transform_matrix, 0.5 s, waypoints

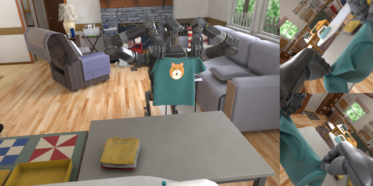R 420 -102 1173, 20 0 -98, 91 38 19, 0, tips 16 39 125, 21 53 127, 4 52 125, -13 47 121, -28 49 109. L 419 107 1172, 20 0 -98, -91 37 -18, 0, tips 12 -48 124, 22 -50 126, 3 -55 128, -12 -47 122, -28 -49 109. Base. Camera 1722 -326 1547, -90 5 -42, 8 100 -4
right matrix: -0.369 0.907 0.201 0.420 0.926 0.376 0.001 -0.102 -0.074 0.186 -0.980 1.173; gripper: 0.000; thumb: 0.016 0.039 0.125; index: 0.021 0.053 0.127; middle: 0.004 0.052 0.125; ring: -0.013 0.047 0.121; little: -0.028 0.049 0.109
left matrix: -0.364 -0.910 0.199 0.419 -0.928 0.372 0.002 0.107 -0.076 -0.184 -0.980 1.172; gripper: 0.000; thumb: 0.012 -0.048 0.124; index: 0.022 -0.050 0.126; middle: 0.003 -0.055 0.128; ring: -0.012 -0.047 0.122; little: -0.028 -0.049 0.109
base: 0.000 0.000 0.000

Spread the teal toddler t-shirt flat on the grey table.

right matrix: -0.375 0.925 0.056 0.418 0.927 0.376 -0.002 -0.102 -0.023 0.051 -0.998 1.100; thumb: 0.020 0.080 0.103; index: 0.019 0.027 0.114; middle: 0.005 0.041 0.119
left matrix: -0.376 -0.925 0.049 0.417 -0.926 0.376 0.003 0.108 -0.021 -0.044 -0.999 1.100; thumb: 0.020 -0.083 0.103; index: 0.018 -0.027 0.114; middle: 0.005 -0.038 0.119; little: -0.028 -0.050 0.109
